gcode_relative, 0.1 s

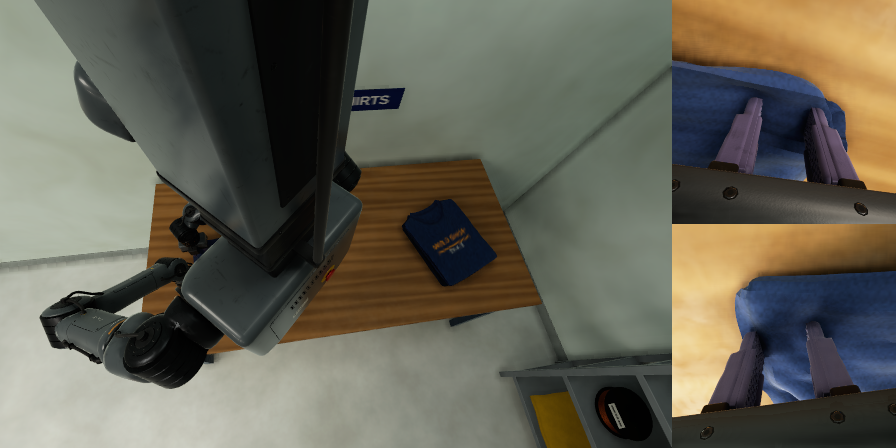R 460 27 18, 0 0 -100, -63 -77 0, 39. L 312 132 17, 0 0 -100, 63 78 0, 38. Base. Camera -187 137 1271, 21 -40 -89, -80 -59 8

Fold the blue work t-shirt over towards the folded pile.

T1 G91 G1 X-0.4 Y0.0 Z0.0 A0.2 B-0.1 C0.0 S38.4
